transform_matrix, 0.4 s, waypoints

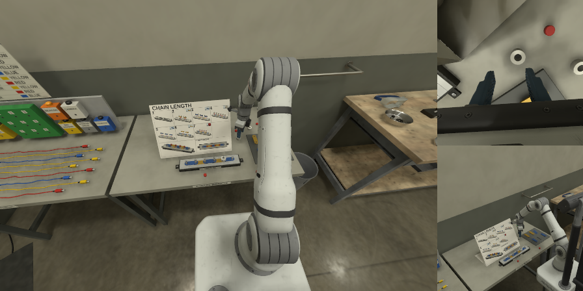R 629 -42 933, 0 0 -100, 85 -52 0, 45. Base. Camera 1 144 1580, 64 -5 -77, -8 -100 0
matrix: 0.522 0.853 0.002 0.629 0.853 -0.522 0.004 -0.042 0.004 0.000 -1.000 0.933; gripper: 0.045
base: 0.000 0.000 0.000

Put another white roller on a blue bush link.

matrix: 0.470 0.883 0.003 0.647 0.883 -0.470 0.006 -0.041 0.006 0.000 -1.000 0.914
